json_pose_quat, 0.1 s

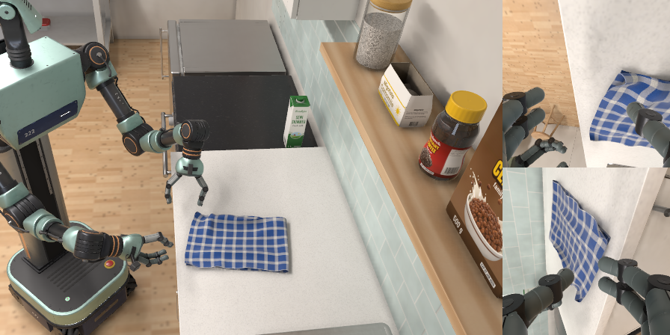R 683 -51 982, 46 76 -46, -17 -43 -88, 24, tips 0 -21 145, 12 20 146, -12 20 147. L 594 137 985, 19 -42 -89, 76 63 -13, 83, tips 0 50 146, 12 -50 147, -12 -50 147. Camera 1348 -702 2194, -38 62 -68, 80 59 9
{"right": {"position": [0.683, -0.051, 0.982], "rotation": [0.494, -0.831, 0.199, -0.160], "gripper": 0.024, "thumb": [0.000, -0.021, 0.145], "index": [0.012, 0.020, 0.146], "middle": [-0.012, 0.020, 0.147]}, "left": {"position": [0.594, 0.137, 0.985], "rotation": [0.180, 0.400, 0.885, -0.156], "gripper": 0.083, "thumb": [0.000, 0.050, 0.146], "index": [0.012, -0.050, 0.147], "middle": [-0.012, -0.050, 0.147]}}

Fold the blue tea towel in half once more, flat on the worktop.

{"right": {"position": [0.703, -0.031, 0.980], "rotation": [0.455, -0.860, 0.158, -0.170], "thumb": [0.000, -0.020, 0.145], "middle": [-0.012, 0.019, 0.147]}, "left": {"gripper": 0.084, "thumb": [0.000, 0.051, 0.146], "middle": [-0.012, -0.051, 0.147]}}
